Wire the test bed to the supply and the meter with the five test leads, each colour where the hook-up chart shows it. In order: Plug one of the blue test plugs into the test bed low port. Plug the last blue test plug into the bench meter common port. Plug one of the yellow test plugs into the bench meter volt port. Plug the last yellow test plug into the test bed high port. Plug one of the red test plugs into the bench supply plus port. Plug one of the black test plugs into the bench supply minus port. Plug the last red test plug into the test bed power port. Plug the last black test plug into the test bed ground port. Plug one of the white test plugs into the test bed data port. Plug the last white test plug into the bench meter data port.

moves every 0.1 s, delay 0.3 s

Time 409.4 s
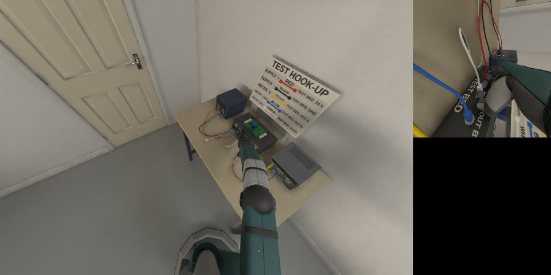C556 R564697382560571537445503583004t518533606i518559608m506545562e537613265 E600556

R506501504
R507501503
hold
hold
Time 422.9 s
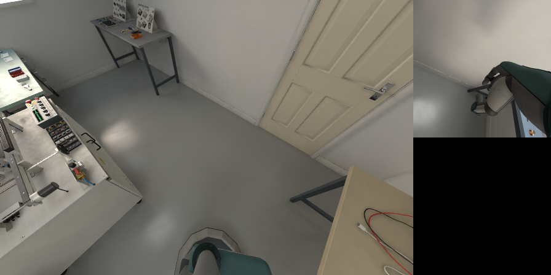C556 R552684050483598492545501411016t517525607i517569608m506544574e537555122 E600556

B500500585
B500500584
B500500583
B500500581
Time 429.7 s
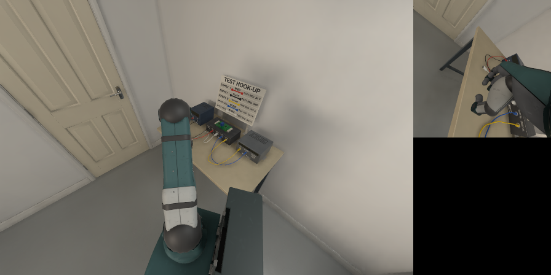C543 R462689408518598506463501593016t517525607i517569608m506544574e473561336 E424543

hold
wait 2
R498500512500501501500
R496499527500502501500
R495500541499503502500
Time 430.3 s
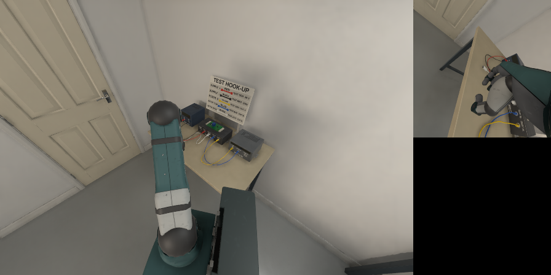C543 R453689406518598507458501591016t517525607i517569608m506544574e467561334 E422543

R493500550499503502500
R492500555500503502500
R492502556500504503500
R492510554500504503500
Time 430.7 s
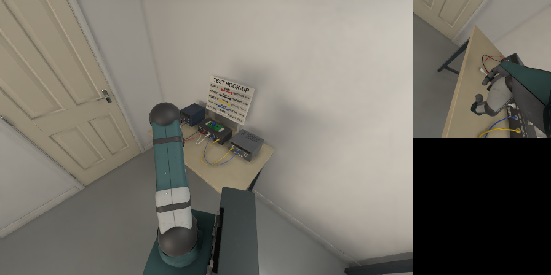C543 R451689420516599505462501592016t517525607i517569608m506544574e467568340 E422543

R492519552501503502500
R493527545501503502500
R495531537501503502500
R496527527
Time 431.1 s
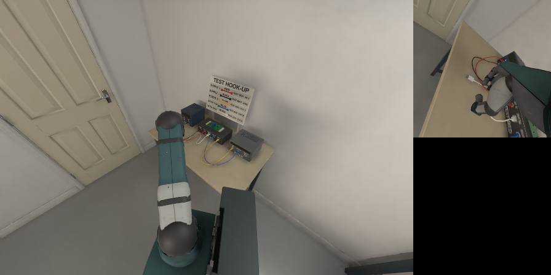C543 R448691441513599503466501594016t517525607i517569608m506544574e466580348 E422543

R497519518501501501500
R499510509
hold
hold
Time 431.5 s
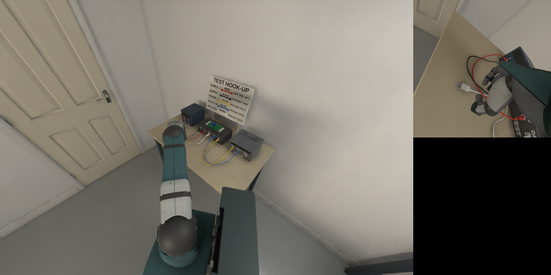C543 R446703457511599503470501595016t517525607i517569608m506544574e465602356 E422543

hold
hold
hold
hold
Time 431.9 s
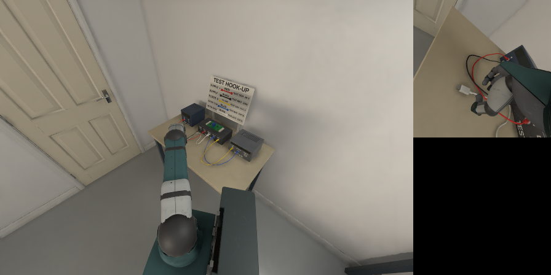C543 R446705460510599503470500595016t517525607i517569608m506544574e465607357 E422543

hold
hold
R499500500
hold
R499500500
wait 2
R496505498501495497500t500501500i500499500
R492510495502491495500t500502499i500498499m500500499
R491514495502492495500t500502500i500497500m500499500
R493514496502494496500t500501500i500498500
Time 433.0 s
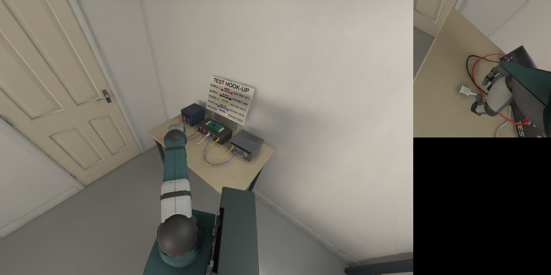C543 R445705460511599504469500595016t517525607i517569608m506544574e464608357 E422543

R497514498501496498500i500501500m500500501
R499512499t500502499i500498499m500500499
R499506500t500499500i500500501m500501500
Rt500501500i500498500m500500499
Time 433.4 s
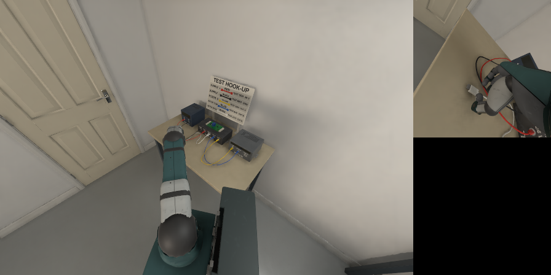C543 R442711458517598508459500591012t517527606i517566607m506543574e463611357 E422543

Rt500500501i500500501m500500501
hold
hold
R500501500
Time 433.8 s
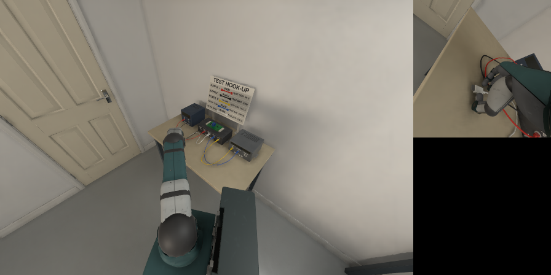C543 R442714458517598508458500591012t517528607i517566608m506543574e462612357 E422543

hold
R500501500
R501501500t501505500i501495500
hold
Ri500495500
Rt500500499i500499500
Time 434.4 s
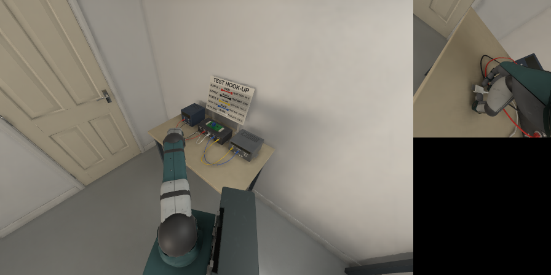C543 R442714458517598508458500591012t517528607i517566608m506543574e462613357 E422543

Ri500497499m500500499
R500501500t500502498i501496498m500500497
hold
Rt500503499i500496499m500500497
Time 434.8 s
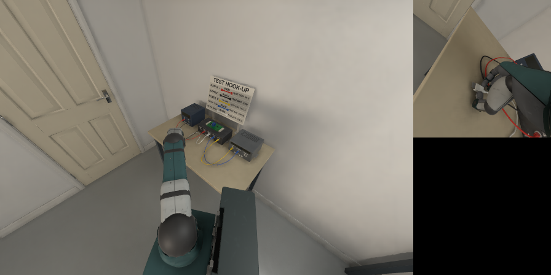C543 R442714458517598508458500591006t518532607i518562608m506543574e462613358 E422543

Rm500500497
Rt500503499i501496499m500500497
Rm500500497
Rm500500497
